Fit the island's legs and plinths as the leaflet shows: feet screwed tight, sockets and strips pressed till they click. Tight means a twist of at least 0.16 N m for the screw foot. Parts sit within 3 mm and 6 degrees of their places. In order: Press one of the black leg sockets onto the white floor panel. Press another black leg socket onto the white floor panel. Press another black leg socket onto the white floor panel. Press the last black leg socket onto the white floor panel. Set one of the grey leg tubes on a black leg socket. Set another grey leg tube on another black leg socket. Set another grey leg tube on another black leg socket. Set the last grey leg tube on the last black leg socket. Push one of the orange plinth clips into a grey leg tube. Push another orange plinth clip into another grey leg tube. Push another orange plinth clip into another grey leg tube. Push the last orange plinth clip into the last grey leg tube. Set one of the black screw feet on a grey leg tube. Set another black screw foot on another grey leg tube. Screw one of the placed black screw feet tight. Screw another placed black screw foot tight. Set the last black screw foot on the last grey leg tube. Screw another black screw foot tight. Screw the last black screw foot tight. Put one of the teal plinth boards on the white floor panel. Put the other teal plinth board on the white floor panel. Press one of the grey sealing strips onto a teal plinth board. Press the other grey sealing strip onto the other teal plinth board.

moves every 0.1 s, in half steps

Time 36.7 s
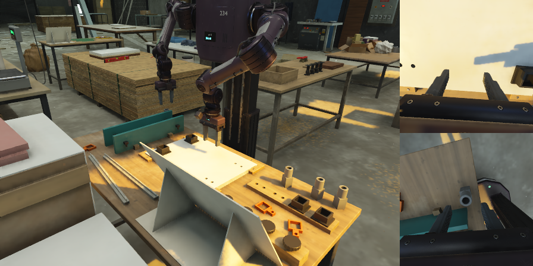C524 R454623626500600499582500557056e467499679 L516634523500600500433500574065e547528466

L570496414e627476464
L570496414e644486478
L572498413e641482493
L570498412e634476505
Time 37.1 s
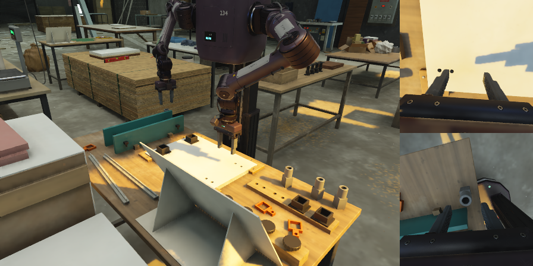C524 R454623626500600499582500557056e467499679 L531634503500600500433500574065e577523460

L570498414e625476518
L570498414
L568498414
L568498412e586480536
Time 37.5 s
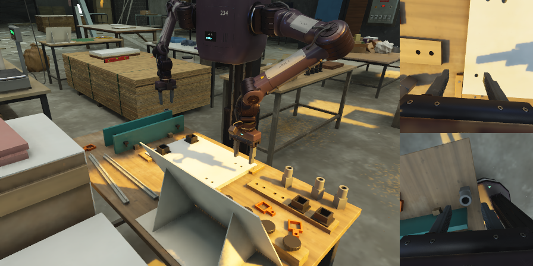C524 R454623626500600499582500557056e467499679 L546633484500600500433500574065e602517466

L570496412
L570496412
L568496414
L568498414
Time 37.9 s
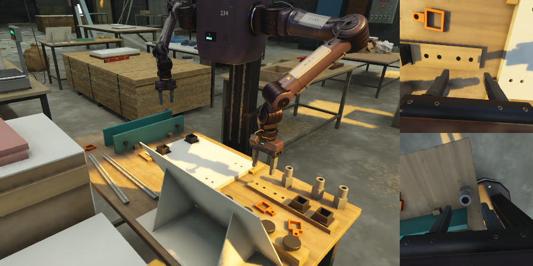C524 R454623626500600499582500557056e467499679 L561633464500600500433500574065e616514473

L568498414
L568496414
L568496414
L566496418
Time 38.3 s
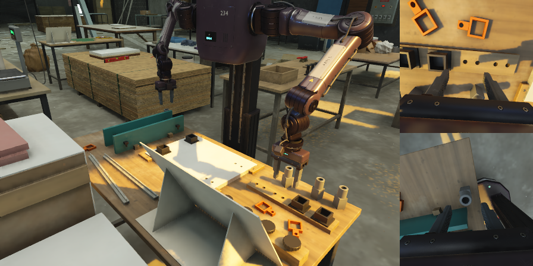C524 R454623626500600500582500557056e467499679 L576632445500600500433500574065e620512476

L555496433
L537496454
L520498477
hold
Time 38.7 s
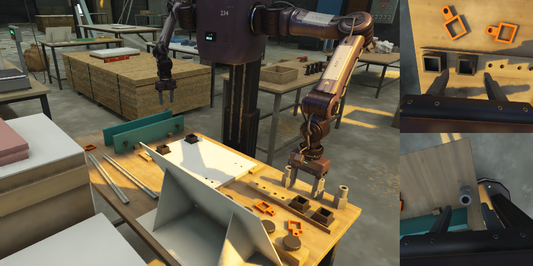C524 R454623626500600500582500557056e467499679 L584632434500600500433500574065e620512476

hold
L498498502
L500504502
L498536500
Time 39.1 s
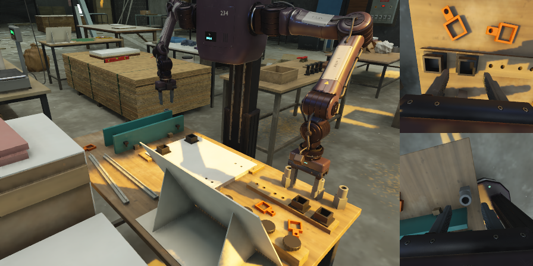C524 R454623626500600500582500557056e467499679 L584632434500600500433500574065e619512476

L496568502e460522471
L498564502e460520473
L500540500
L502518502
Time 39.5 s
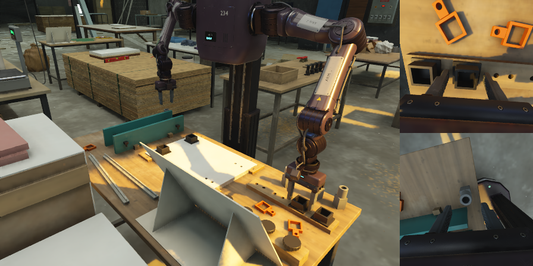C524 R454623626500600500582500557056e467499679 L584645433500600500433500574065e612517471

hold
hold
hold
hold
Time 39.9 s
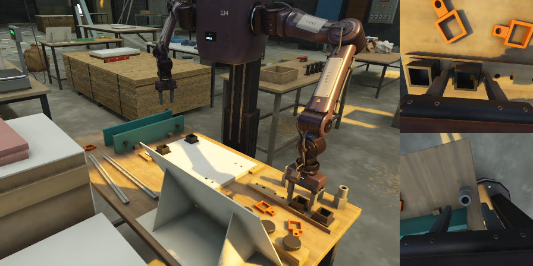C524 R454623626500600500582500557056e467499679 L584646433500600500433500574065e611517471

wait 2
L500498502
hold
L500498502
hold
